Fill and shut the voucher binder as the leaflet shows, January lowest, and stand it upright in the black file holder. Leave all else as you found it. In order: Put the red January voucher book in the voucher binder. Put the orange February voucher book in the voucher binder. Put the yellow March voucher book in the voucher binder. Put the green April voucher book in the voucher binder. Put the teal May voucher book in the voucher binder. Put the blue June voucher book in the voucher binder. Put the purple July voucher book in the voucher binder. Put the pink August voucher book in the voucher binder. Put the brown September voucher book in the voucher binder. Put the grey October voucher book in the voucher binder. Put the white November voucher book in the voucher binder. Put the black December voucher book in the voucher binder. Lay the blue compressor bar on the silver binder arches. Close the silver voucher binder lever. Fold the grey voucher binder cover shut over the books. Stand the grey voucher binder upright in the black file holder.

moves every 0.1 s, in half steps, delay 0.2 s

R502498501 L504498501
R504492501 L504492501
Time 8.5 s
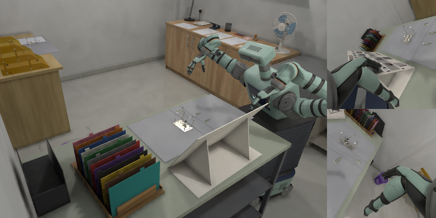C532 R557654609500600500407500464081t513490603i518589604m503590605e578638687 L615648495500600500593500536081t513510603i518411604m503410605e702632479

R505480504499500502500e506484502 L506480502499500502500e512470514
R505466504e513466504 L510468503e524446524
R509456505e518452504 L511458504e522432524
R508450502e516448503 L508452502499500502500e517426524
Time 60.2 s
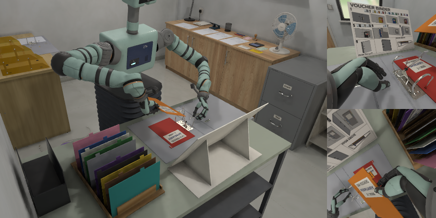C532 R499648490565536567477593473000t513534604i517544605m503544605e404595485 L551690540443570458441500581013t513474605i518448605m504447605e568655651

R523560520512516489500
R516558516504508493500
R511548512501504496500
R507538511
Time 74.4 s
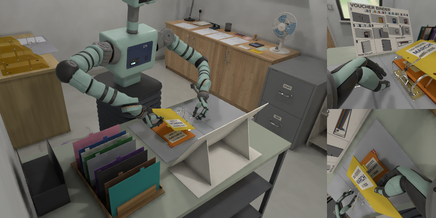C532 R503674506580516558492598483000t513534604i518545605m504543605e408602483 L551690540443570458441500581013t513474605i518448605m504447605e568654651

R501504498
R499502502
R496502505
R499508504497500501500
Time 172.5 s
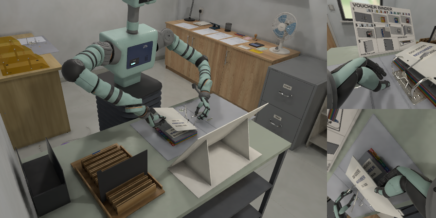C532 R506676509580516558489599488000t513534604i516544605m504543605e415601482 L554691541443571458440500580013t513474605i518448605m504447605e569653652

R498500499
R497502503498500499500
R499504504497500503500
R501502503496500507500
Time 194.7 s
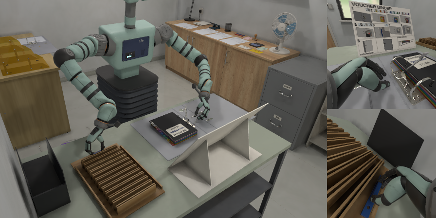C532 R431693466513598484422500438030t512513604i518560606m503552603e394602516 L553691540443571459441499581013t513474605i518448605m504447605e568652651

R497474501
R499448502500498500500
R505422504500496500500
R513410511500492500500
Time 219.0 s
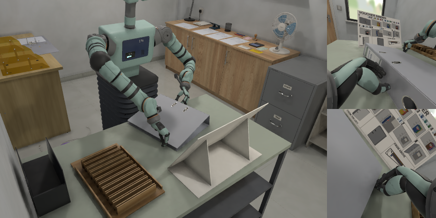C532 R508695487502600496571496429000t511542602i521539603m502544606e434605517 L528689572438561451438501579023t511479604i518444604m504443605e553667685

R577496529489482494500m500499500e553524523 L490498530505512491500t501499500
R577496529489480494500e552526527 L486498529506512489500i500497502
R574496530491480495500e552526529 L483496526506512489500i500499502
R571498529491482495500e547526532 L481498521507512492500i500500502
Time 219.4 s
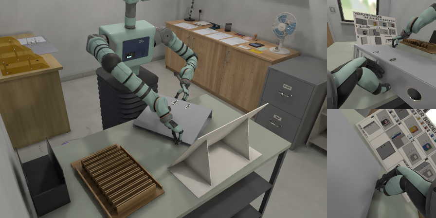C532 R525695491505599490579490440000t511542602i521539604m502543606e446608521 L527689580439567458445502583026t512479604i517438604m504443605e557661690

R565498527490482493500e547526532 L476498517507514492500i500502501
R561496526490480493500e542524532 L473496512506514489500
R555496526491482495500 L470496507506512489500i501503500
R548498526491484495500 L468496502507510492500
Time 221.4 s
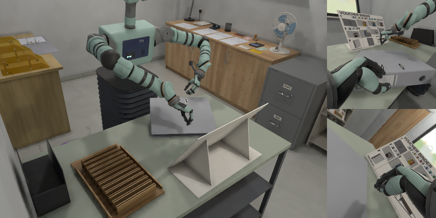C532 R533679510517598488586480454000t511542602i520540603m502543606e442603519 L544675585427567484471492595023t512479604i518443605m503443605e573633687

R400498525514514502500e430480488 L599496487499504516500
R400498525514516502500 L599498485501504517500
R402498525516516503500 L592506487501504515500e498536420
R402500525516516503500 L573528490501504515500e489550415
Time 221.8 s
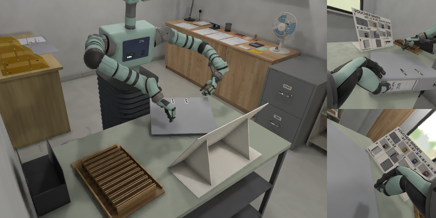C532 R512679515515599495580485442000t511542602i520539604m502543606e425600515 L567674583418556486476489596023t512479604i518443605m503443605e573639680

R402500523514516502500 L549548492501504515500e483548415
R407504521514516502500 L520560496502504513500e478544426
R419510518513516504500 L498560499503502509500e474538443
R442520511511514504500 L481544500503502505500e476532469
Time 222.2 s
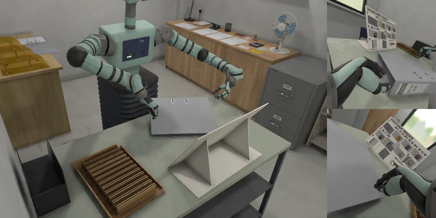C532 R491679521514599504573492432000t511542602i520539604m502543606e407598514 L585679581411545488480487597023t512479604i518443605m503443605e571647663

R467524506510510501500 L475526500e482526490
R485516501506506502500 L485512501
R494504500 L494502500
hold
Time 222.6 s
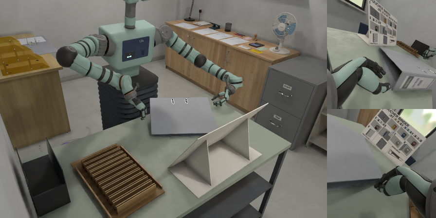C532 R478683523514598511565500424000t511542602i520539604m502543606e397600515 L582690580409540490483485597023t512479604i518443605m503443605e566655656

L497496501500500500500
hold
hold
R506504495 L467498504500496500500m500501500
R512512489 L437498505500492500500t501496500i500504500m500505500
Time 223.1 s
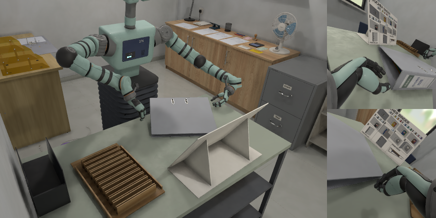C532 R478683523513599511565500424000t511542602i520539604m502543606e397600515 L582690580409540490483485597023t512479604i518443605m503443605e566655656

R511518491 L438496503
R509526492499500497500 L451494501i500504500m500505500
R508532496 L469496499t500497500i500504500m500505500
R504530499 L484498499t500497500i500504500m500505500
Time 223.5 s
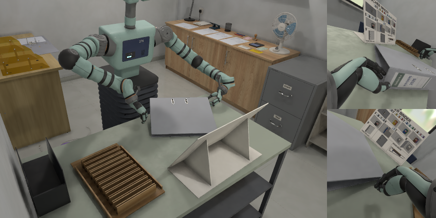C532 R480687521513599511565500424000t511542602i520539604m502543606e400602515 L571690581410541487479484597016t513476604i518446605m503447605e563660666

R506522502 L492498499i500504500m500505500
R510512503 Lt500497500i500504500m500505500
R512504502 Lt500497500i500504500m500505500
R511500499 L495496503500498500500t500497500i500505500m500503500
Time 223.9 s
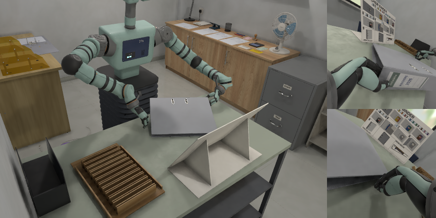C532 R482694521514598511565500424000t511542602i520539604m502543606e402607514 L568690580409540487479484597009t513473604i518450605m503453605e562661668

R512498487 L484496510500492500500t500497500i500505500m500500499
R513496473e517490499 L474498517500486500500t500496500i500505500
R516494463 L466498521500480500500i500500499
R520496458 L459496523500476500500t500496500i500499499
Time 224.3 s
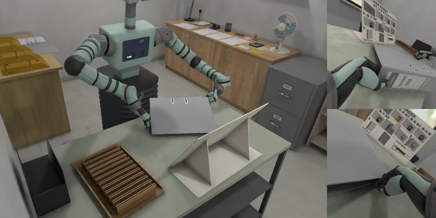C532 R485694518514598511565500424000t511542602i520539604m502543606e405609513 L566690581410540483475484596002t513469604i518455606m503454606e561662671

R523496453i499499500 L452496525500472500500t500498499i500505498m500501499
R529496448 L447498523499470502500t501490496i499511497m500504498
R533496450500502500500 L441498519499470502500t502484493i498516495m500508497
R539496451t498498500e548496501 L438498516500468500500t503481491i498515493
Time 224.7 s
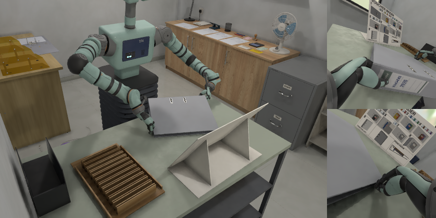C532 R491694508514598511565500424000t511542602i520539604m502543606e409607513 L557690585415541466456484589001t513467604i518455605m503453605e555665686

R540498454e552496502 L435498513500468500500t503481491i499515493e449516549
R541496456t498498500 L432498510497468501500t503480491e435526538
R542496461m500501500 L432498503497470501500e417540524
R540496467i501501500 L434498502498472499500
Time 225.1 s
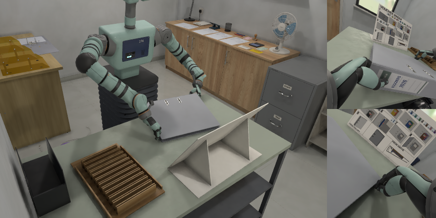C532 R499694497513598512564500423000t511541602i519538604m502543606e418605513 L544690588426541446436484575000t512467604i517457605m503455605e545667699

R538498472 L439498500500472500500
R535498476 L443498494499474502500
R531496481 L452498493500478500500
R526496485 L460498494500482500500
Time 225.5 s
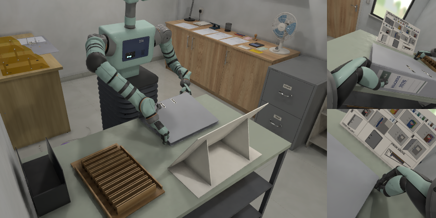C532 R510694489514598512564500423000t511541602i520539603m502543606e432605516 L530690587441540429420485558000t512467603i517457605m503455605e516679702

R513496494 L477498495500490500500
R502496501
hold
hold
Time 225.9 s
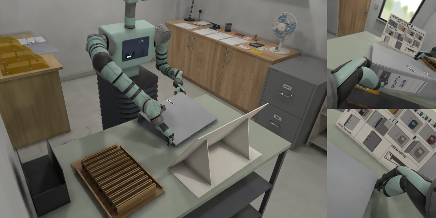C532 R513694487514598511564500423000t511541602i520539604m502543606e436605517 L525690586448540425415485551000t512467603i517457605m503455605e503681700

hold
R499490502 L497490501
R499478502e489500501 L497480501e503486499
R499464504e482496505 L500466500e504472499
R496454505498500499500i499500500e484486510 L497454501e505462497
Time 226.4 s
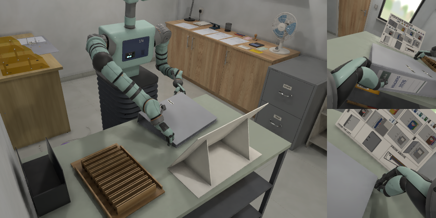C532 R513692486513598511564500423000t511541602i520539604m502543606e434605517 L525688586448540425415485551000t511467603i517457605m503455605e503680700

R496452505e486484510 L497448503e504460499
R497444501e486478510 L499440504e507460498
R497448501e491478510 L501444503t505481492m501506497e507460498
R499456502i500499500e494478511 L501452503e504460499
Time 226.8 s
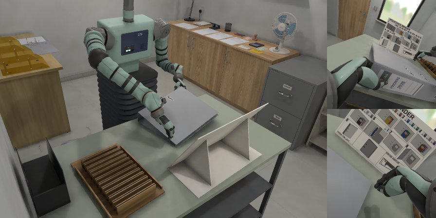C532 R513682487514599510564499423000t511541602i520539604m502543606e431602518 L525679586448540425415485551000t511466603i516457606m503455605e503674700

R499458502e496478511 L499456502e504460501
R497458501t498497500e496478511 L499456504e502460501
R497458503e496478511 L499454504e502460501
R499456504e497478510 L499454504e504460501
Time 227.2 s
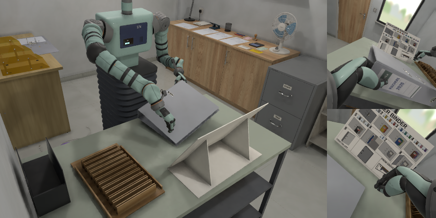C532 R513672487513599511564500423000t511541602i520539604m502543606e429596521 L525669586448540425415485551000t512466604i516456606m503456605e504665700

R499460504e499478510 L499458504e504460501
R497460501e499478510 L499456502e502460501
R499458502e499478510 L499456502e502458501
R497460503e499478510 L499456502m501503498e502458501
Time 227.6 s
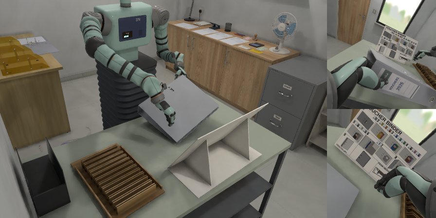C532 R513664487514599511564499423000t510541601i520539604m502543605e428591523 L525660586447541425415485551000t512467604i516456606m503457604e504656700

R497458503e499476510 L499454504e500458500
R497458501e499476510 L499454504e500458500
R499460504e499480508 L499456504e500458500
R499458504e499480508 L499456502e500460500
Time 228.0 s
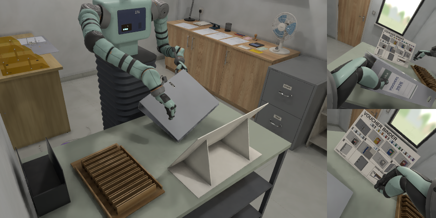C532 R513655487513599511564499423000t510541601i520539604m502543605e428585525 L525651586447541425415484551000t513467604i516456606m504457604e505647700

R497460501e499482508 L499458502e500460500
R497468501e501486511 L499464504i500518492m500502499e501458503
R497478503500500500500e503496511 L499474504e501464503
R499488504e501508509 L499484504e500482500
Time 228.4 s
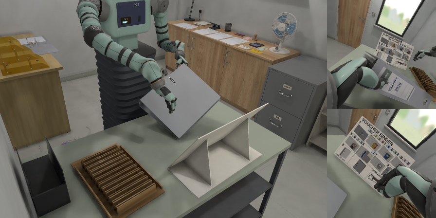C532 R513646487513599511564500423000t510541601i520539604m502543605e427580526 L525643586447541425415484551000t513466604i516455606m504457603e505637700

Le500498500
hold
hold
Rm501500500 L499492502498498499500
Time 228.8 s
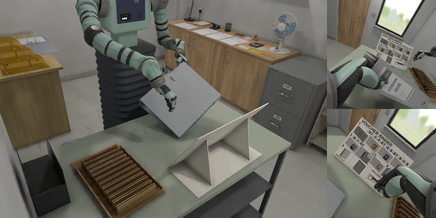C532 R513645487513599511564500423000t510541601i520539604m502543605e427580528 L525641586447541425415484551000t513466604i516455606m504457604e505632701

Rm501500500
R499494502498498499500t497498501m500499500
R503490499492494499500m499500500
R510482495484486499500i501500500
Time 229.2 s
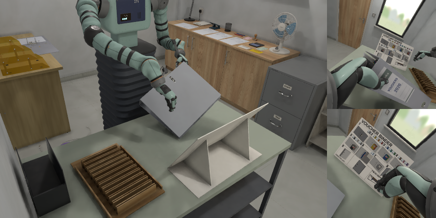C532 R513645487513599511565500424000t511540601i520539604m503543606e427580528 L525641586448540425415484551000t513466604i516455606m504457604e505633700

R518474491471478499500
R526468490460468500500 L499494502
R535458490449458501500 Lm500501500
R542450492441450502500i499500500
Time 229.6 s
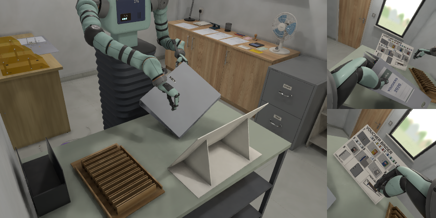C532 R517642484513599496574487434000t510541602i520538604m502543606e428579528 L525641586448540425415484551000t513466604i516455606m504457604e505633700

R549442503432442503500
R560434517421432504500
R568426538415422504500
R574420565410412505500
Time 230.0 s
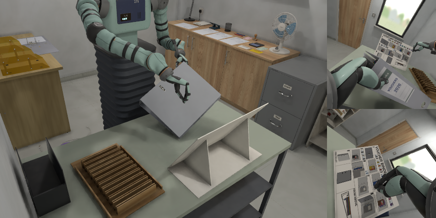C532 R528630482521587456593468482000t510541602i520539604m502543606e430577528 L525641586448540425415484551000t513466604i516455606m504456604e505633700

R571426594403402507500
R557438617400396510500
R538460630399392514500e522454505
R514484633400388518500t498498500e521458507
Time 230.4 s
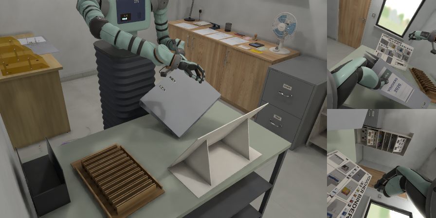C532 R545613498560546435576491564000t510541602i520539604m502543606e434570528 L525641586448540425415484551000t513466604i516455606m504456604e505633700

R488506624402386525500e525456508
R462520614405386528500e520452509
R436526601411384537500e522438511
R413522575416386547500e522428517 Lt502482492i499519491
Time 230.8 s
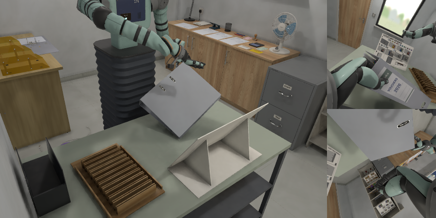C532 R547611528596522481502560580000t510540601i520539604m502543605e438560529 L525641586448540425415484551000t513466604i516455606m504456604e505633700

R397518539420396552500i499500499e521430519
R392508501426410554500m501500500e518430523
R395494473430422555500e517436524 Li498517493
R405478455434436555500e515442526
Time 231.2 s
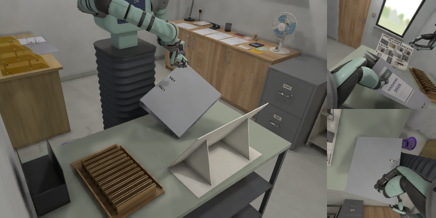C532 R527618542575558531438578503000t510540601i519538603m502543605e441546532 L525641586448540425415484551000t514466604i519455606m504456604e505633700

R418462447441450553500e513450525 Li497517492
R431454446447460546500e513454525 Li499519491
R446450453454470538500e508460521
R458452461462480532500e505472516 Li497517492
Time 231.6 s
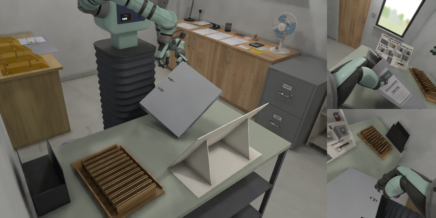C532 R506613531531593520427537442000t510540601i519539603m502544606e443533536 L525641586448540425415484551000t512466604i518455606m504456605e505633700

R467460471471486524500e506478514
R477470480478490516500e506484513
R486482491486496510500t497498500i501500500e504492508
R492492498e503498503
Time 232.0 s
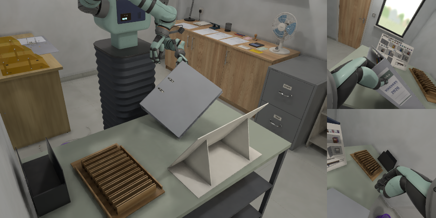C532 R497605522510600498433505425000t510540601i519539603m502544606e443525540 L525641586448540425415484550000t512466604i520456606m504455605e505633700

hold
hold
Lt505482492
Rt497497501i500499500m499501500 L497492501
Rt497486504i501508503m499511503 L496482492501500496500
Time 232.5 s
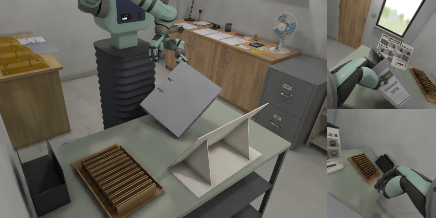C532 R496603520506600494434500425000t510540601i520539603m502544606e444524541 L525641586448540425415484550000t512466604i520456606m504455605e505633700

Rt495467504i501531504m497530504 L495470482504502493500
R497496501t499451501i502545502m498543501 L491462474507502490500
Rt502460498i500538499m500533499 L488460467508502488500
Rt504475496i498524496m503518497 L485456462511502487500
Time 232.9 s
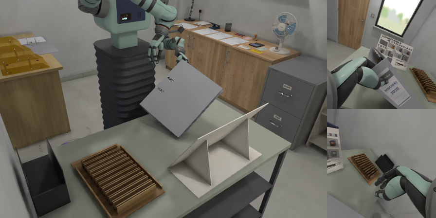C532 R496603521506600494434500425024t506521605i522555607m500561610e444524541 L525637584449544427415486551000t513466604i520456606m504455605e505634697

Rt503490498i497511497m503509497 L480452458511504485500e517510428
Rt502497499 L471450453512504483500e536504426
Rt502499500i498503499 L465452451512504481500e550496422
Ri499501500m501501499 L459456451510504480500e553488418
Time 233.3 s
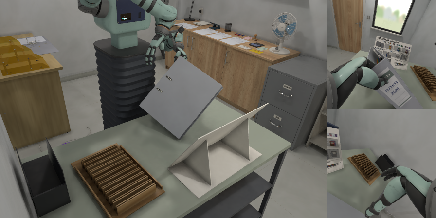C532 R496603520506600494434500425081t510488603i520588604m502588607e444524541 L521629574452556433415490552000t513466604i520456606m504456605e507636683

L453458449510506480500e549482413
Rt501501500 L447464449513506479500t505481492i496517492e542476406
L441470450513506479500e535468404
Rt501501500i499500500m500499500 L434476450513506479500e528462404
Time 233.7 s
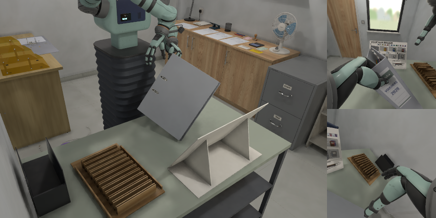C532 R496603521506600494434500425081t511488603i518590604m503590605e444524541 L512621563460570441416498554000t513466604i520456606m504456604e518634665

L427482452513506479500i497519491e522456404
L422490456510504480500e511454407
L420496460510502480500e486460414
L424500463512502483500e460470427
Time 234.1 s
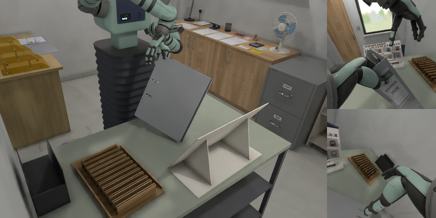C532 R496603520506600494434500425081t512490603i518590604m503590605e444524541 L498619551470581450418505558000t514466604i518455606m504456604e524626643

L427504466511502485500e457470436
L432508470509504486500e473462441
L441508473508504488500e484456445
L452506478506502489500e488456452
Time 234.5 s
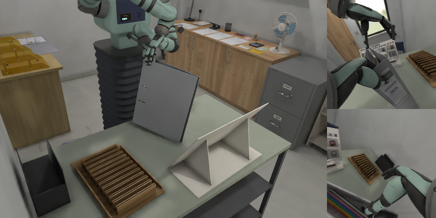C532 R496603520506600494434500425081t513490603i518590604m503589605e444524541 L480622542483590459420512559000t514466604i518455606m504456604e516616623

L463506486504502493500t504481491m500501500e491464463
L479500493503502497500e499474477
Le508484488
hold
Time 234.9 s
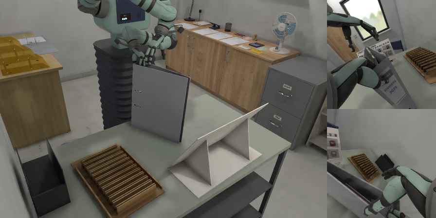C532 R496603520506600494434500425081t513490603i518590604m503589605e444524541 L472624537488592463422514561000t515465604i519455606m504456605e513610616

Lt502483492i497520490
L499496504
hold
hold
hold
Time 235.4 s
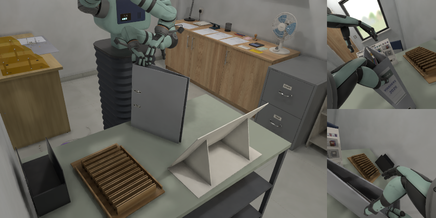C532 R496603520506600494434500425081t513490603i518590604m503589605e444524541 L472624537488592463422514561000t515465604i519455606m504456605e513608614

hold
R500496506
hold
hold
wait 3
